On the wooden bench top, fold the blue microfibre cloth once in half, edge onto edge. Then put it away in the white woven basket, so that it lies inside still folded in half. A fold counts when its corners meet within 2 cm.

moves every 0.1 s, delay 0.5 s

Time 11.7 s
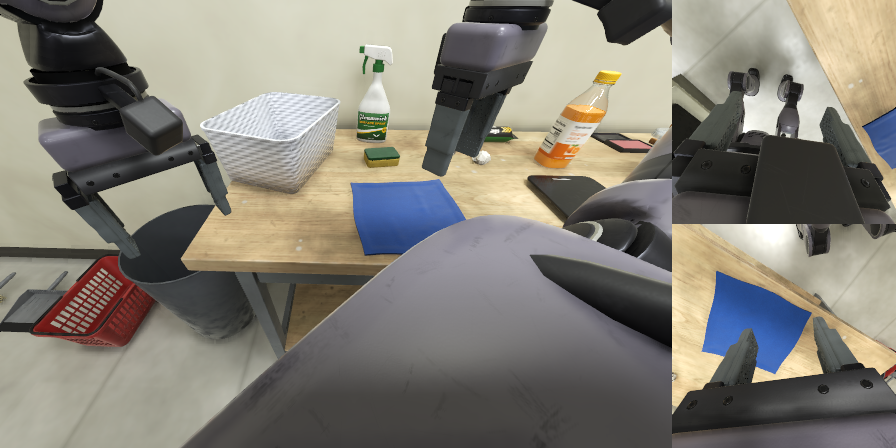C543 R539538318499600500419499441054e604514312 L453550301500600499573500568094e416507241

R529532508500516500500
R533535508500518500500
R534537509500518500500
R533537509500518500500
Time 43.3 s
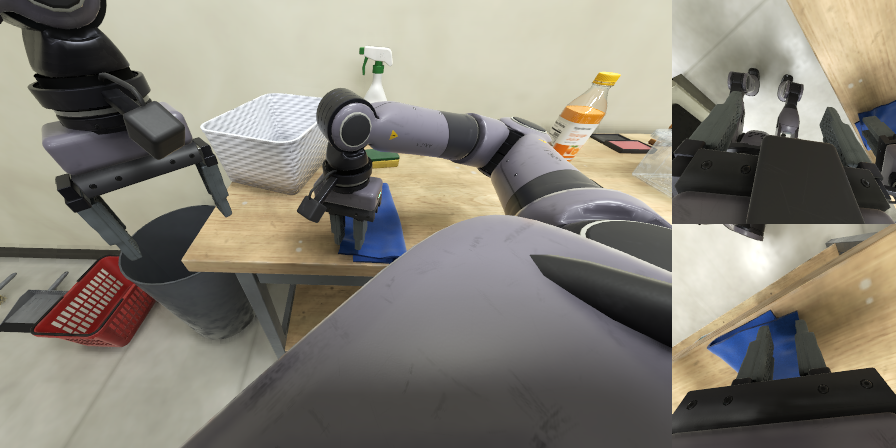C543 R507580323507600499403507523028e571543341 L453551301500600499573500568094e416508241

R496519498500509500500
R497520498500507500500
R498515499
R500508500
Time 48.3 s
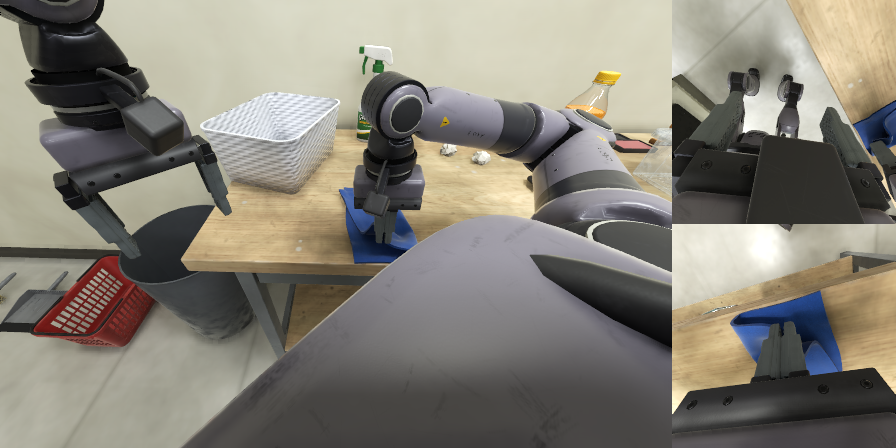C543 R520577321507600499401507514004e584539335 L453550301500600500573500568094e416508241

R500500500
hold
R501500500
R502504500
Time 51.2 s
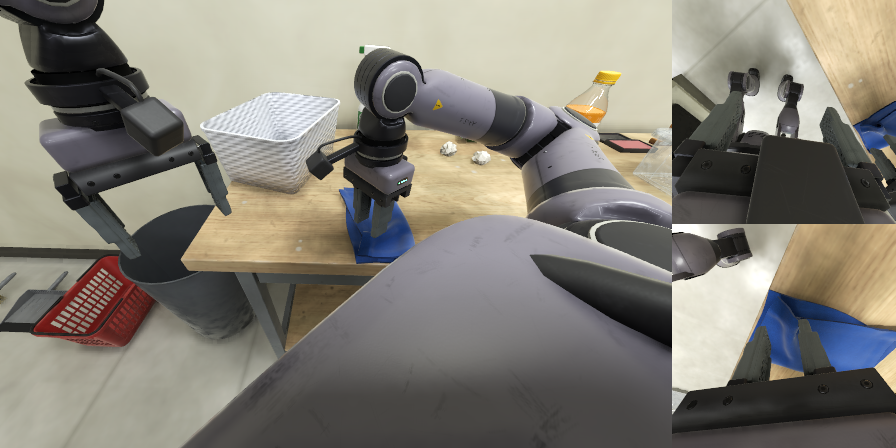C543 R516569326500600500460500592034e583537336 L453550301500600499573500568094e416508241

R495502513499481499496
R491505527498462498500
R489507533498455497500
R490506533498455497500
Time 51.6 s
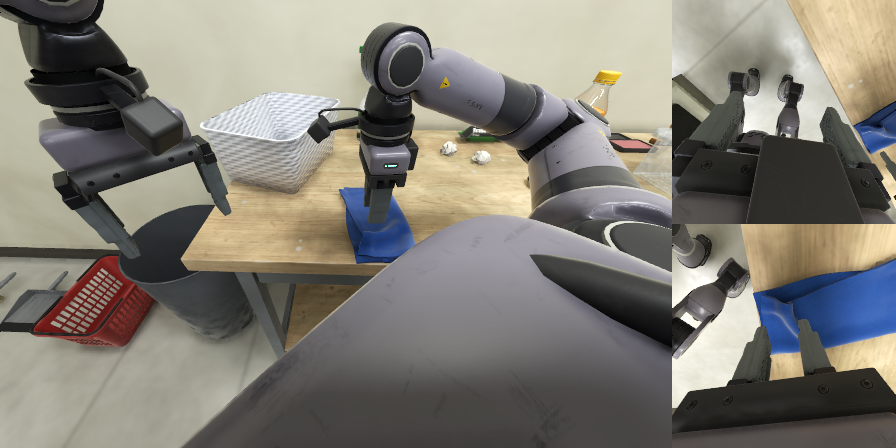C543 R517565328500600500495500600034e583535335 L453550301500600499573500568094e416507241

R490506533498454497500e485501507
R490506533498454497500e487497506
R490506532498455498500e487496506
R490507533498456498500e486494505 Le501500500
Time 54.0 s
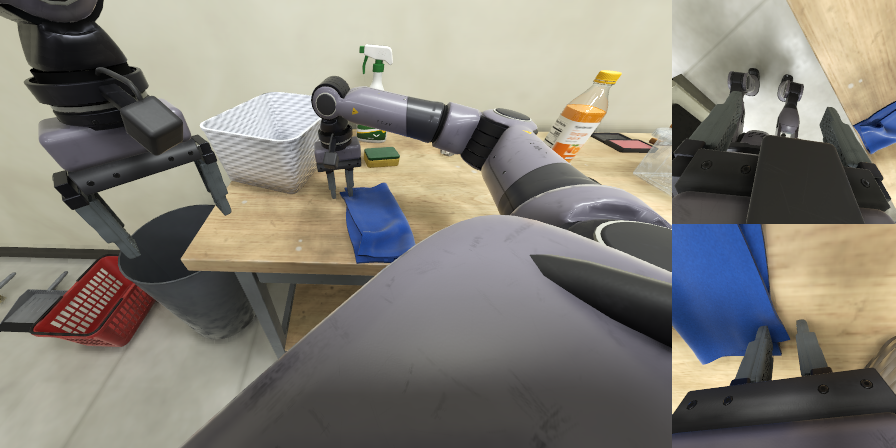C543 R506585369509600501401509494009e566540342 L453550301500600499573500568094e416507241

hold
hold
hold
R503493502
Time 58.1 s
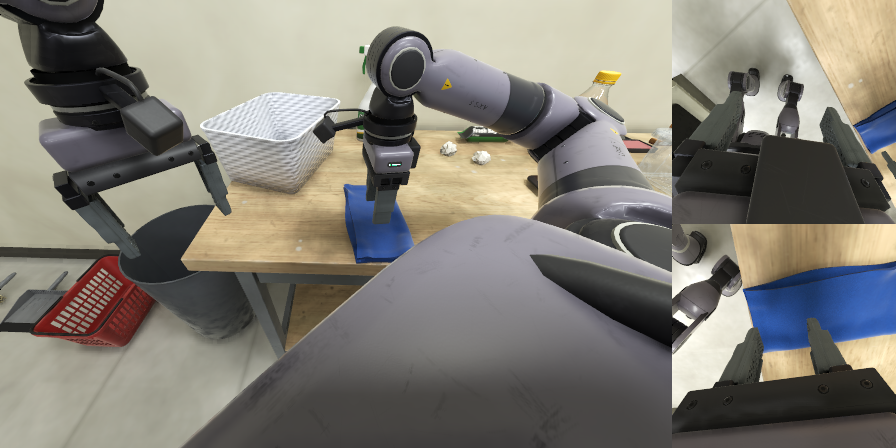C543 R519566330500600501494499600052e586534334 L453550301500600499573500568094e416507241

R500536494498499514500
R500532495499499513500
R500525496499500508500
R500518498
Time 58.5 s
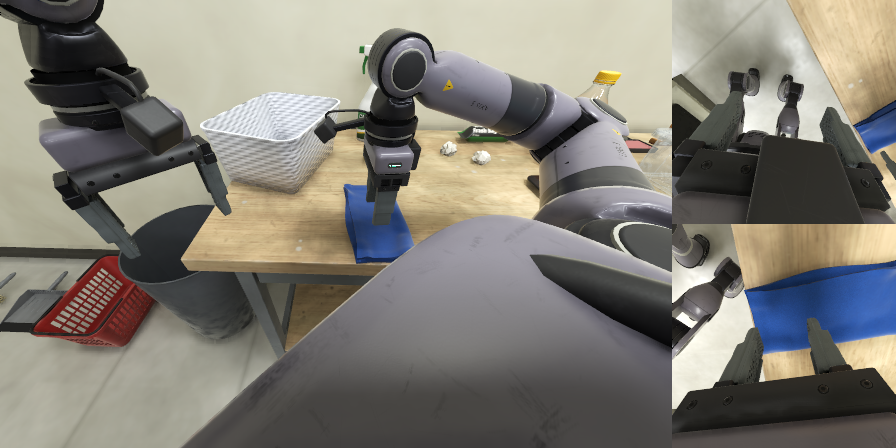C543 R519569330496600500494500600052e589535332 L453550301501600499573500568094e416507241

R500509500
R500503500500500500490
R500502502
R500502505500500500490
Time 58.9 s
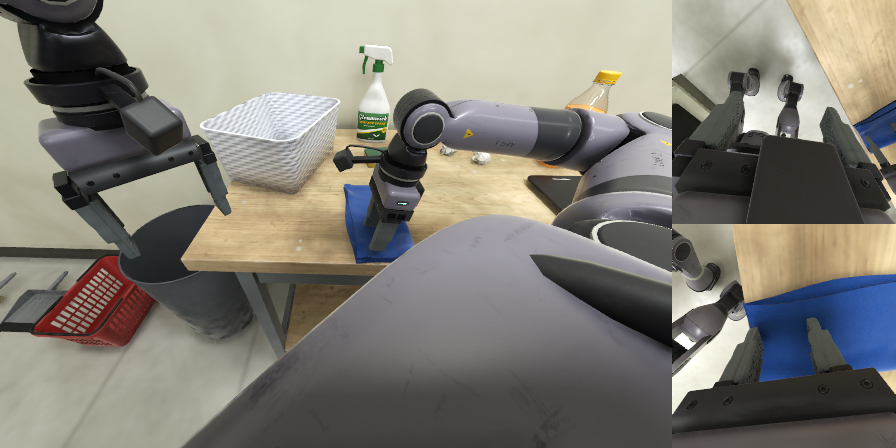C543 R519583328480598499494500600052e600536322 L453550301500600500573500568094e416507241

R500502506
R499502506500500500490
R499502506500500499490
R500502506500500499490
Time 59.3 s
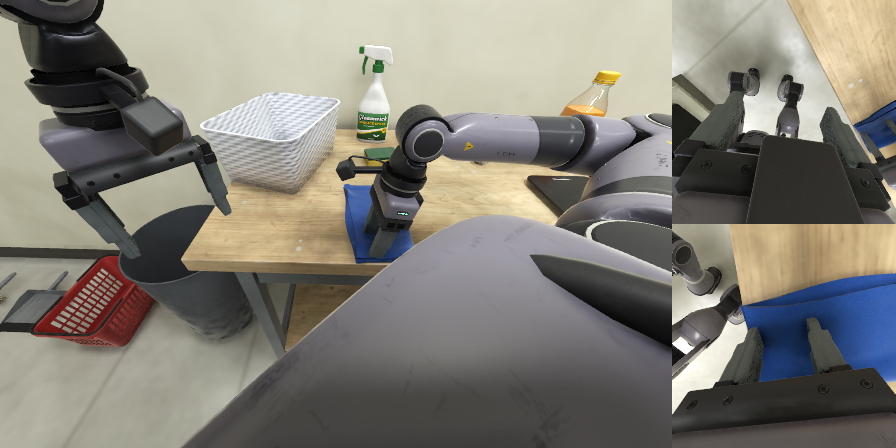C543 R519585328479598499494500600052e601536322 L453550301500600500573500568094e416507241

R500502507500500500490
R500502507500500500490
R500502506500500500490
R499502506500500500493
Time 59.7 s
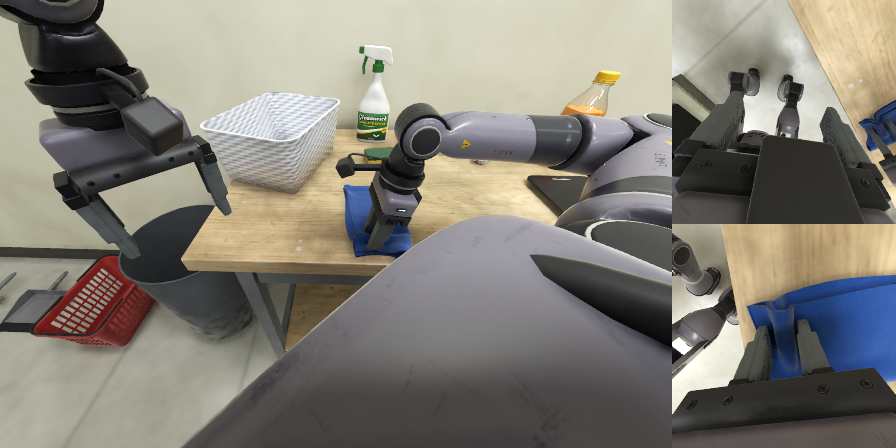C543 R518585331479598499494500600032e600536323 L453550301500600500573500568094e416507241

R500502504500500500493
R500502502500500499495
R500502501500500499495
R500502501500500500495
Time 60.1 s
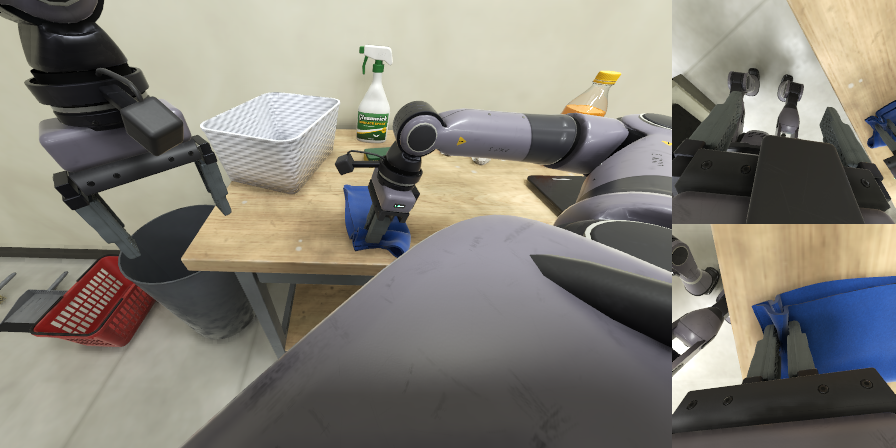C543 R518585333479598499494500600014e600536323 L453550301500600500573500568094e416507241

hold
hold
R497487509500501499500
R494471518500502499500
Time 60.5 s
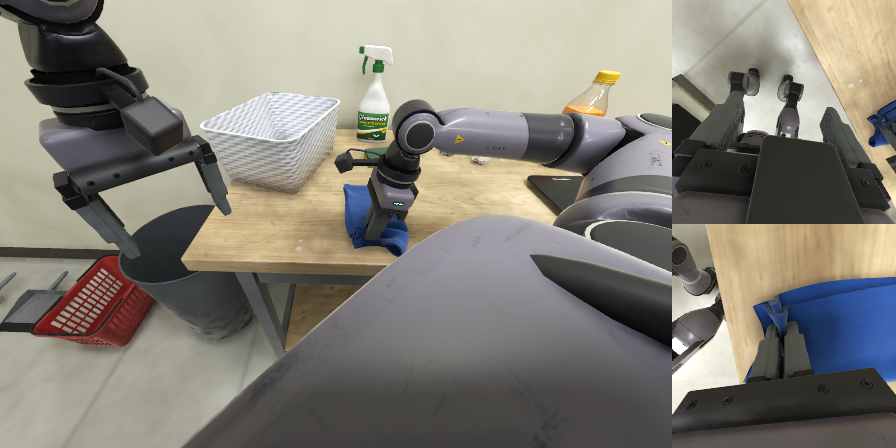C543 R518585334479598498494500600009e600536323 L453550301500600500573500568094e416507241

R491463523500502500500
R491462522501502500500
R491461521501503500500
R489460522500504500500e477492516 Le500500500
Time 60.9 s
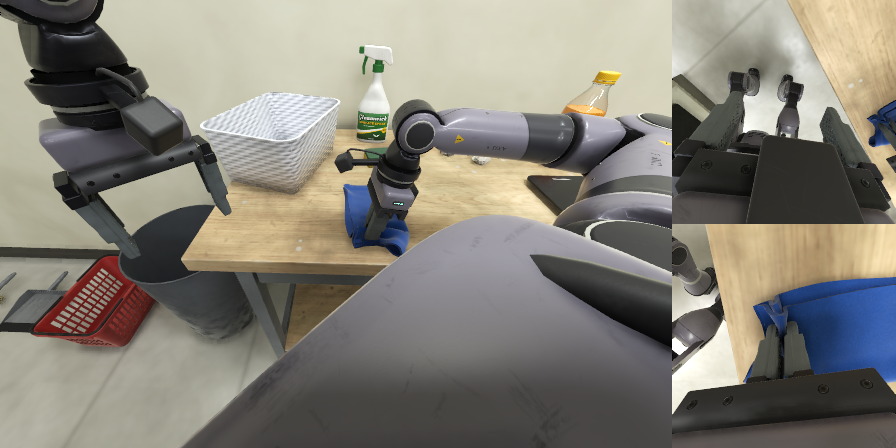C543 R518583335479598499494500600009e599536324 L453550301500600500573500568094e416507241

R487457523500504499500
R486455523501504499500
R485455522501505500500
R486454521502505500500
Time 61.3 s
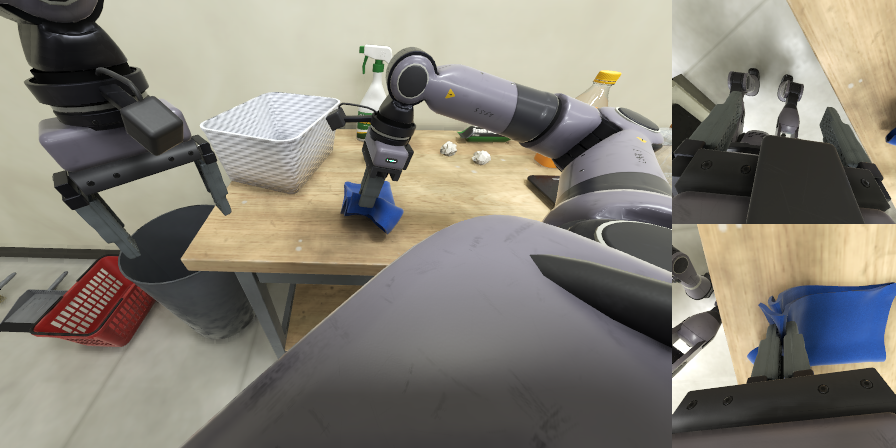C543 R514567344479598500497500600008e591536330 L453550301500600499573500568094e416507241

R488456518509505499500e474475507
R491457516518505497500e483469501
R494457514524506497500e489469497
R495457513527506497500e491468494
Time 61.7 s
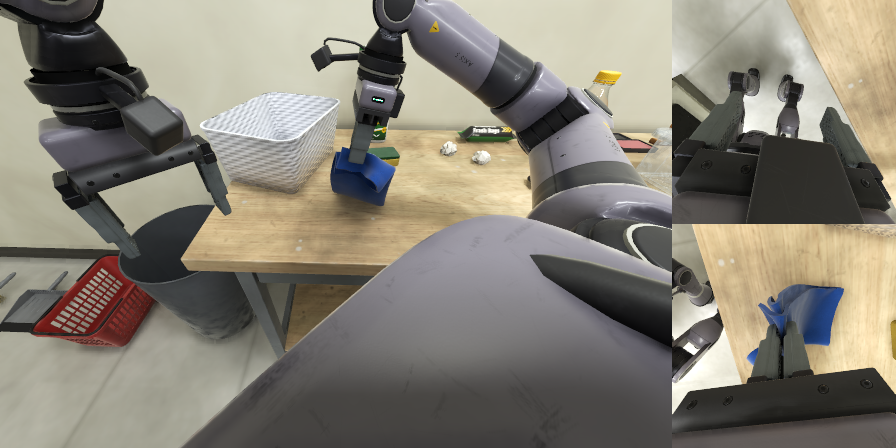C543 R508547354479598500503500600008e578530337 L453550301500600499573500568094e416507241

R495457512528505496500e492468492
R495457512528505496500e493468490
R494461514527505496500e494470489
R493464518527505496500e494472488
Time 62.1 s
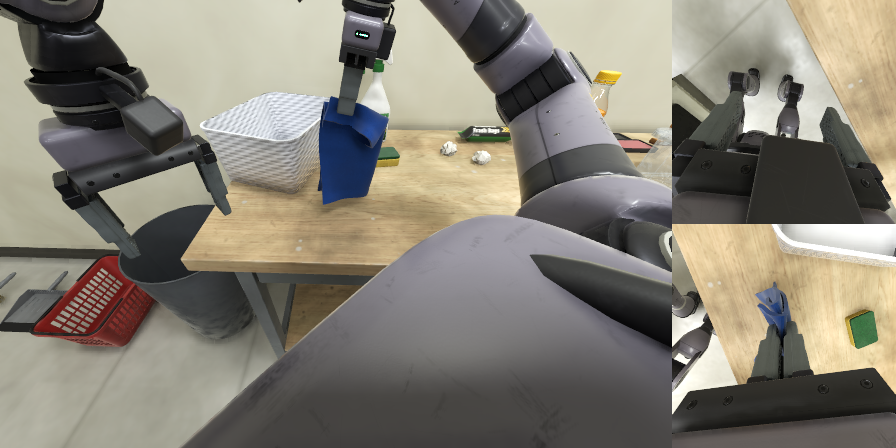C543 R504529361483596522510479597008e570519339 L453550301500600499573500568094e416507241

R490469522523504496500e493476489
R486474528519503497500e489482492
R482482537515502498500e483490498
R478490544512501498500e478496502
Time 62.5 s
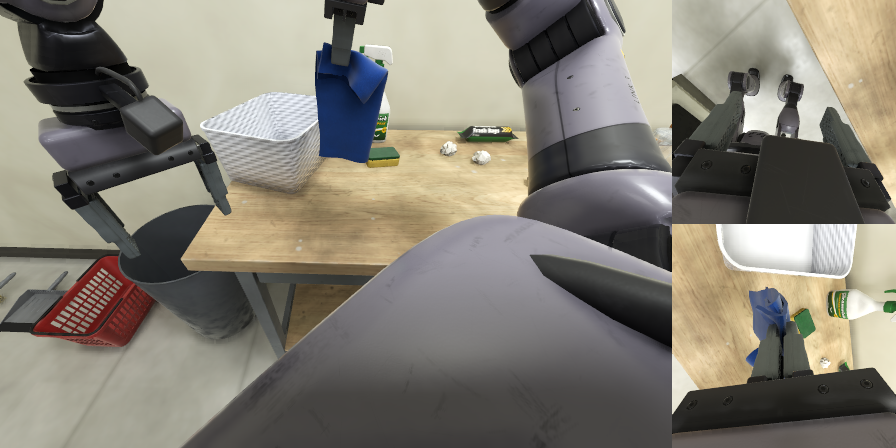C543 R502511367492580559515443581008e566505335 L453550301500600499573500568094e416507241

R475496548510501499500
R475499549509501499500
R475501549509501499500
R475501548509500499500
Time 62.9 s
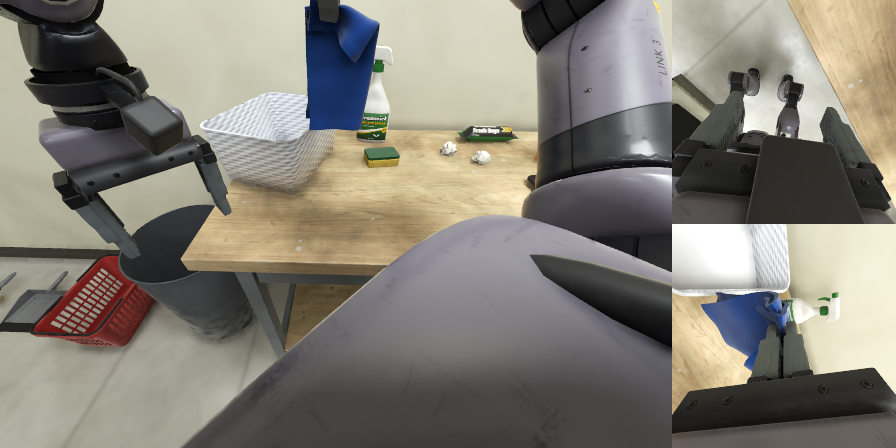C543 R497500379500561579515422560008e561497332 L453550301500600499573500568094e416507241

R474501549509500499500
R475501548509501499500
R477502544508501499500
R479502539507500499500
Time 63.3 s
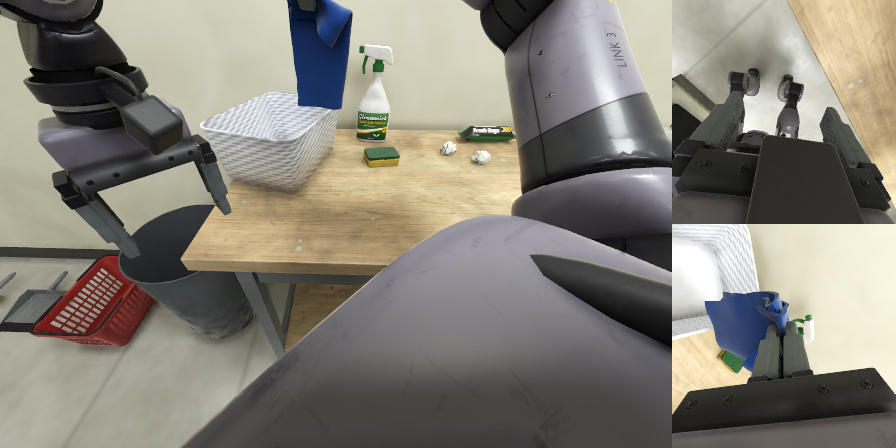C543 R487499400503550587514414549008e549497333 L453550301500600500573500568094e416507241

R483502531506500499500
R490502516
R497502505
hold
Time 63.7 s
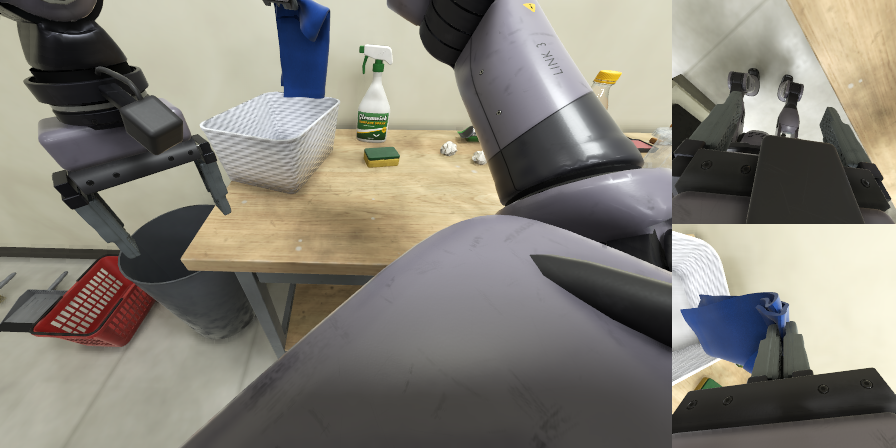C543 R477499420506539592513409538008e531501333 L453550301500600499573500568094e416507241

hold
hold
hold
R500501500
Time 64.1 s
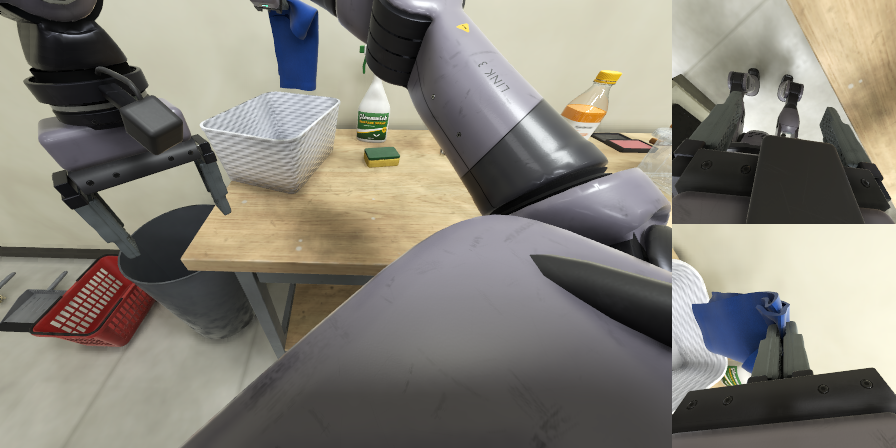C543 R473499428507534594512406533008e520504331 L453550301500600499573500568094e416507241

hold
R500501500501500500500
hold
hold
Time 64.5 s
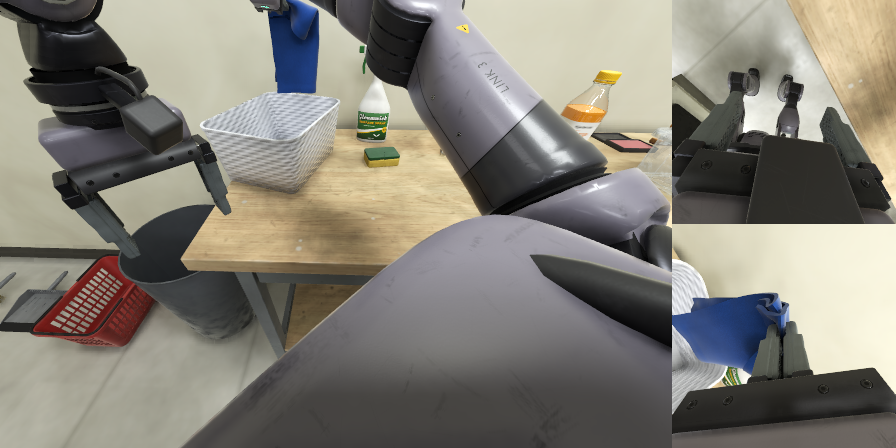C543 R473500428506534594512407533008e520504331 L453550301500600499573500568094e416507241

hold
hold
hold
hold
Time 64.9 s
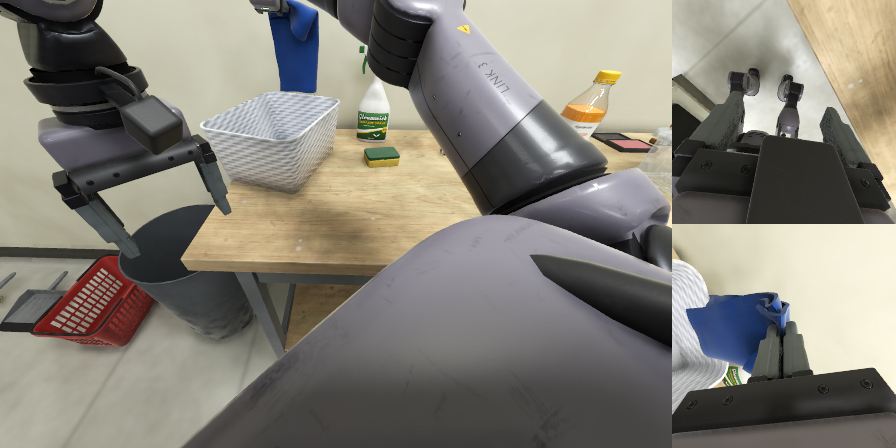C543 R473500428506534594512406533008e521504332 L453550301500600499573500568094e416507241

hold
hold
hold
hold
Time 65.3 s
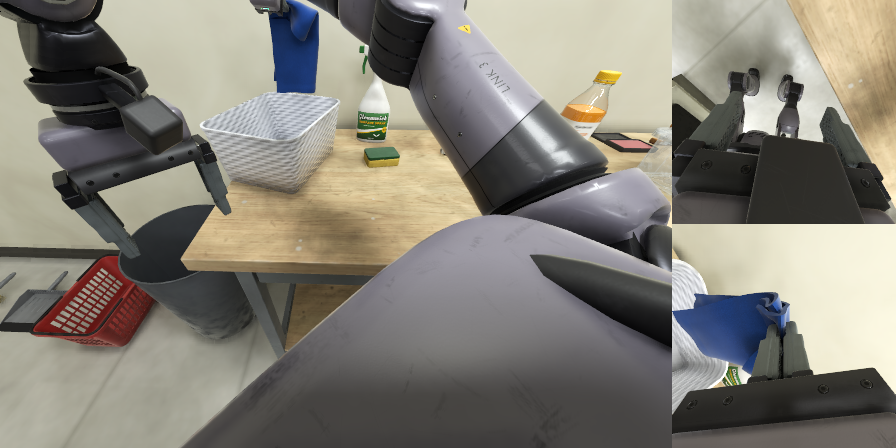C543 R473500428506534594512406533008e521504332 L453550301500600499573500568094e416507241

hold
hold
hold
hold
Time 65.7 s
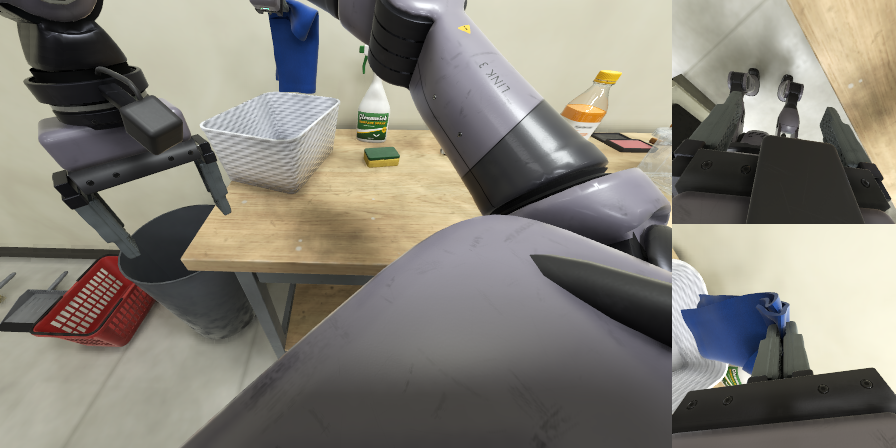C543 R473500428506534594512406533008e521504332 L453550301500600499573500568094e416507241

hold
hold
hold
hold
